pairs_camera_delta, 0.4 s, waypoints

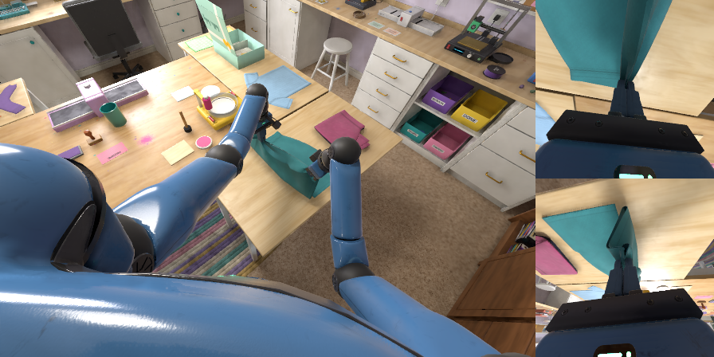R 158 -24 756, -16 19 97, -77 59 -24, 6. L -27 -179 940, 4 51 86, -77 56 -29, 4. Base. Head 18 58. Camera 825, 0 -53 -85

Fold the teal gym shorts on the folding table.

R: position x=+0 y=+0 z=+0 rotation rx=+0.1 ry=+0.1 rz=+0.0 grip=+1 | L: position x=+0 y=+0 z=+0 rotation rx=+0.1 ry=-0.1 rz=+0.0 grip=-3 | base forward=+0 left=-1 turn_left=+0.0
